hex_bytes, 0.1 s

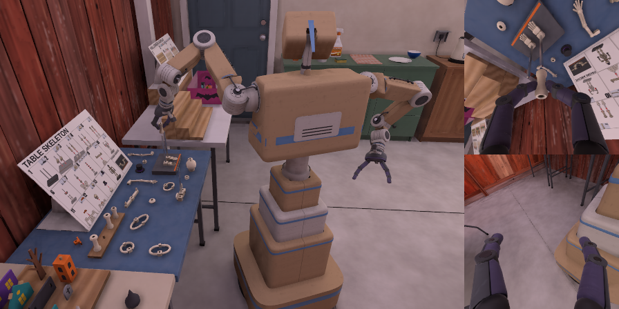R 630 827 1124, -37 51 -78, -80 26 54, 126, tips 0 -74 146, 0 74 147. L -339 641 1293, -31 89 33, -73 0 -69, 9, tips 0 13 145, 0 -13 146. Base. Camera 881, 0 53 85, 100 1 0

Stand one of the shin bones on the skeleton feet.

80080080080080080000080080080080080080080880581180F80B7F9FFF800800800800800800800800800
